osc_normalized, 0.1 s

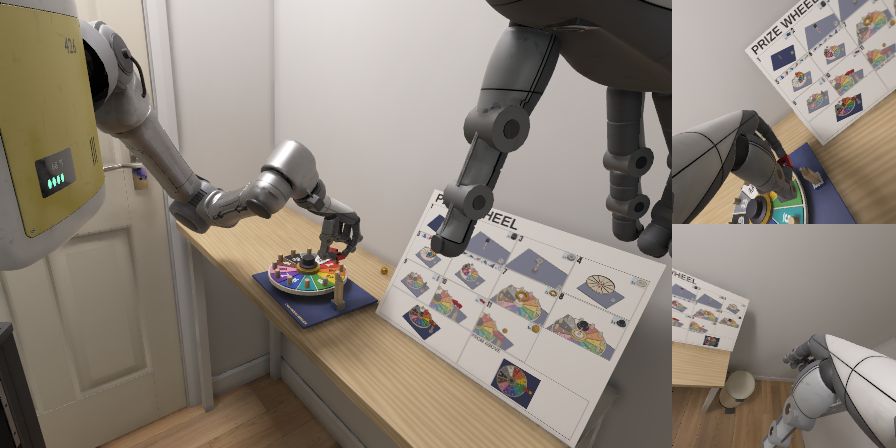R 515 -335 437, 0 0 -100, 100 0 0, 104, tips 9 -10 133, 25 112 135, 7 113 135, -11 113 131. L 506 234 131, 1 1 -100, -90 -43 -1, 6, tips 17 -36 122, 18 -67 123, 7 -48 68, -11 -47 60. Base. Camera 359 -525 519, 17 91 -38, 99 -16 5

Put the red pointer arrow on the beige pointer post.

[0.000, 0.000, 0.000, 0.000, 0.000, 0.000, -1.00, 0.000, 0.000, 0.000, 0.000, 0.000, 0.000, 0.000, 0.000, 0.000, 0.000, 0.000, 0.000, 0.004, -0.003, -0.033, 0.000, 0.000, 0.000, 1.00, 0.000, 0.000, 0.000, 0.000, 0.000, 0.000, 0.000, 0.000, 0.000, 0.000, 0.000, 0.000, 0.000, 0.000, 0.000]
